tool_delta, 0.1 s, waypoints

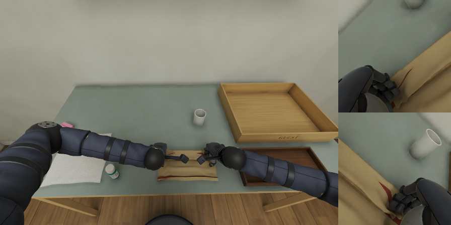R 188 655 281, 0 99 -10, -10 10 99, 30, tips 15 24 125, 21 69 125, 4 69 125, -12 70 121, -28 72 109. L -30 654 280, 0 99 -10, -5 -10 -99, 30, tips 15 -24 124, 21 -69 125, 4 -70 125, -12 -70 122, -28 -72 110. Base. Head 0 49. Camera 674, 0 75 66, 100 0 0

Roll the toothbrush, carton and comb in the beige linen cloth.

R501492502499499499501t500500500i500499500m500500500r500501500l500501500 L500507501500500500500t500500500i500500500m500500500r500500500l500499500 B500500501 E502499
